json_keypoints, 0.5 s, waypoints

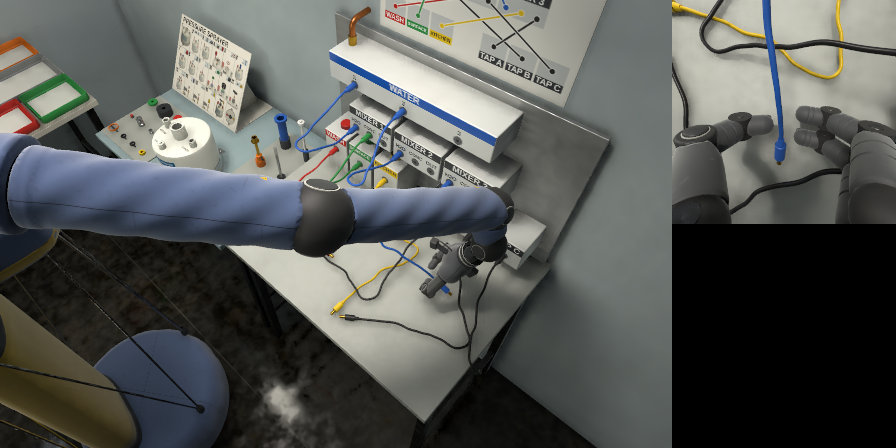R 818 -587 838, -12 42 -90, 96 29 1, 25, tips 0 -24 159, 15 23 160, -15 23 160. Base. Camera 254 -970 1961, 35 49 -80, 76 -64 -6
{"arm": {"points": [832.1, -636.7, 946.7, 796.6, -593.2, 838.3, 839.2, -580.5, 838.6], "thumb": [0.0, -24.1, 158.8], "index": [15.2, 22.6, 160.1], "middle": [-15.2, 23.3, 159.6]}, "base": [0.0, 0.0, 0.000]}

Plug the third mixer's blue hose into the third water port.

{"arm": {"points": [834.4, -648.1, 937.5, 799.0, -604.3, 829.4, 840.8, -592.0, 829.4], "index": [15.2, 22.7, 160.0], "middle": [-15.2, 21.3, 160.6]}}
